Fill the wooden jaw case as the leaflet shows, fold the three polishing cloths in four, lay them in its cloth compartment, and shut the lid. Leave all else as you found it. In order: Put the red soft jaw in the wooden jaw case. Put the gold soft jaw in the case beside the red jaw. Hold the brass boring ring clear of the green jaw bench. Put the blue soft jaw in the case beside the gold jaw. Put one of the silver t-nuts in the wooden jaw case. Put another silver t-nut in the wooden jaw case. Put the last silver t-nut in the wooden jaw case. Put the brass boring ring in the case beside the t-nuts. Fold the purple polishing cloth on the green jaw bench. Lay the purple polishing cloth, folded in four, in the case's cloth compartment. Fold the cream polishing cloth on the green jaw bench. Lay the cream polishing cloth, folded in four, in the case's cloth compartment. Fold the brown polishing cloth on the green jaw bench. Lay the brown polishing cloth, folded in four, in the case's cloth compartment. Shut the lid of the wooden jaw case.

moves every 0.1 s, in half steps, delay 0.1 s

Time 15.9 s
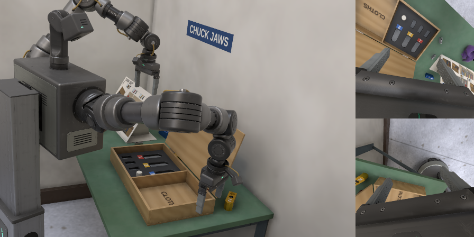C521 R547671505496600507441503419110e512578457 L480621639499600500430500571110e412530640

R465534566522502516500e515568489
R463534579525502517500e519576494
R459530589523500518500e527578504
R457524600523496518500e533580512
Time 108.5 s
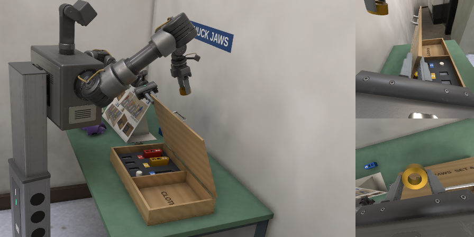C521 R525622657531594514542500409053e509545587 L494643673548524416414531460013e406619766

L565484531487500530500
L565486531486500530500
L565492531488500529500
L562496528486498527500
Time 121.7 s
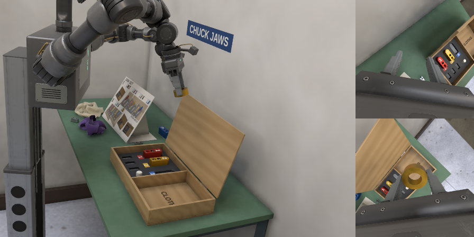C521 R516598569534594494482500402053e464521521 L518637729545584469456490411056e431581775

L494528528517472513500
L497526524509468513500
L497526520503466510500
L497526518500464508500e517496491
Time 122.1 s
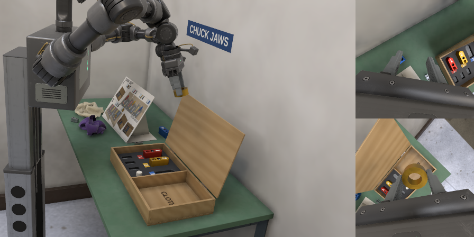C521 R516598569534594494482500402053e464521521 L517643734540591487473498404056e436580773

L497526518498462506500
L497522516498462506500
L495522514498460506500
L497524514498460506500
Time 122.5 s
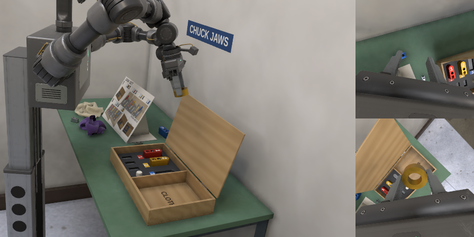C521 R516598569534594494482500402053e464521521 L516648737538592495497496400056e438580771

L497524516498460506500
L497524516496462508500e517498491
L495524516496462508500e519492489
L495524516498462506500e521490487
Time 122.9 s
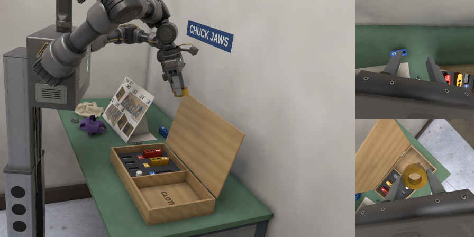C521 R516598569534594494482500402053e464521521 L516652740534594503523495403056e442581770

L495524514498462506500e521492487
L497522514498462506500e523490485
L497522514496462506500e523492485
L495524514498462506500e519492487
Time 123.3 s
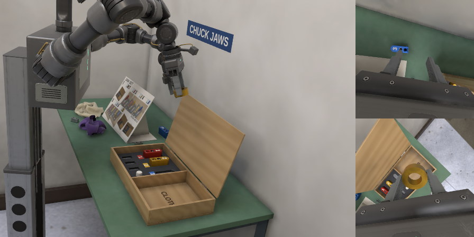C521 R516598569534594494482500402053e464521521 L515657743528595509546494412056e445579767

L493524514498460506500e521492485
L495524514498460506500e521494485
L495522514496460508500
L495524514496462508500e521500485
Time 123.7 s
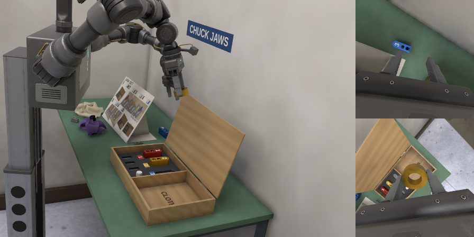C521 R516598569534594494482500402053e463521521 L515661745522597514567495426056e449578765

L495524514496462506500e525496481
L495524514498462506500
L495524514498462506500
L493528512498462506500
